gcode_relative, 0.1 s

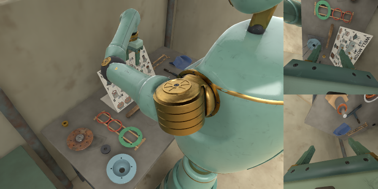R 342 -610 300, 55 -27 -79, 44 90 0, 110. L 512 6 412, 0 0 -100, 98 18 0, 60. Base. Camera -131 476 952, 55 -45 -70, -65 -76 -1

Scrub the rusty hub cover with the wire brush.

T2 G91 G1 X0.2 Y-0.1 Z-8.2
